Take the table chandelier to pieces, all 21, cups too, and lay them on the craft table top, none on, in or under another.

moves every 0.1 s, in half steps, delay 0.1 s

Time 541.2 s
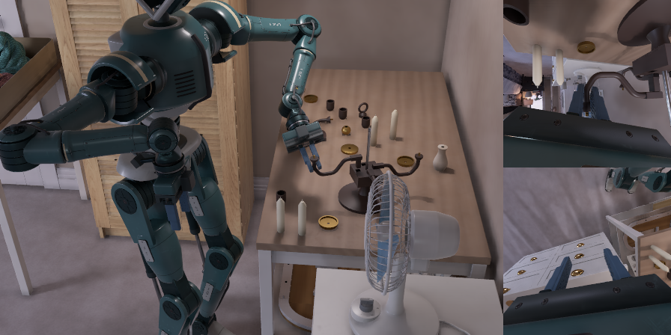C533 R453721539509600496520502598060e373669536 L536746627530552420595473517013e536687739

hold
hold
L500498500
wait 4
L499500504502500499500
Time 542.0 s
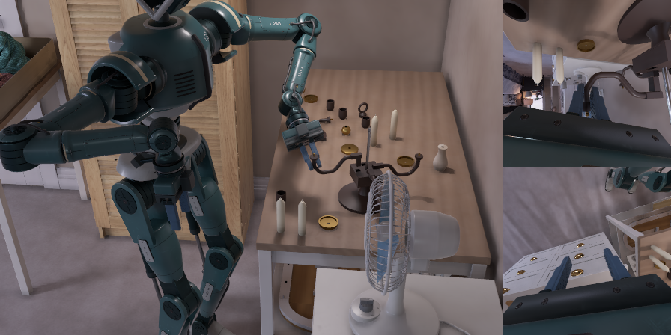C533 R453721539509600496520502598060e373669536 L536746627530552420595473517013e536686739

L496500509506500500500
L492498515511500501500
L489498520513500503500
L486498525516500504500
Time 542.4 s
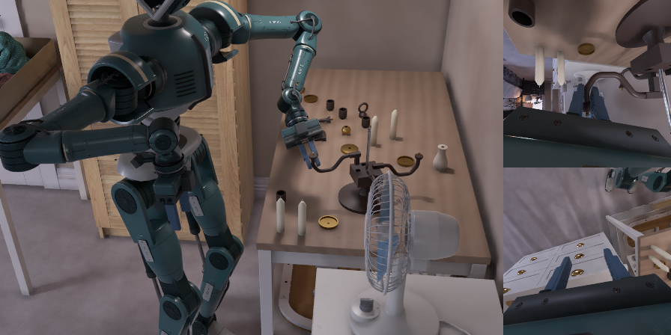C533 R453721539509600496520502598060e373669536 L535746630529556423595473516013e536684739

L487498527519500503500e508464498
L485500529522500504500e509458489
L486504531526500505500e508462492
L486506531529500507500e506472492
